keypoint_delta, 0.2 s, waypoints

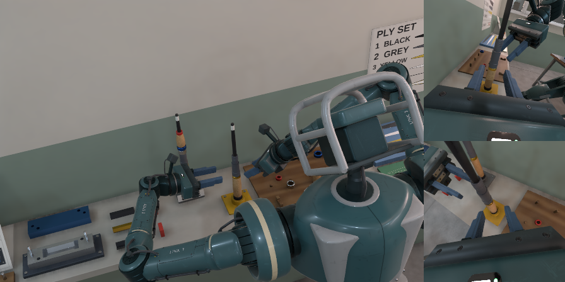R 34 1088 1223, -60 72 35, 51 0 86, 44. L -81 1093 1211, 92 14 36, 37 0 -93, 42. Base. Camera 1236, -5 62 78, 100 8 0

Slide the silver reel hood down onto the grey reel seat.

R534521511511505518517506503 L500500500 B500500500
